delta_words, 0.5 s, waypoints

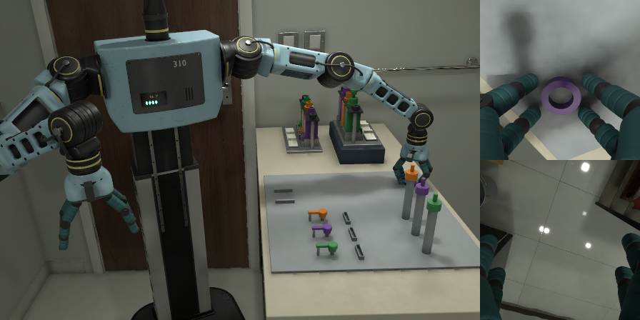R -295 472 712, 0 100 0, 94 0 35, 112, tips 19 -66 131, 19 66 131, -19 66 131, -19 -66 131. L 532 695 1274, 0 100 0, -85 0 53, 39, tips 19 27 131, 19 -28 131, -19 -27 131, -19 27 131. Base. Camera 720, -2 43 90, 100 4 0

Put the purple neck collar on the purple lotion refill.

R tipaway 0 L down 2 tipaway 0 close 11t500494500i500506500m500505500r500495500 B500500500
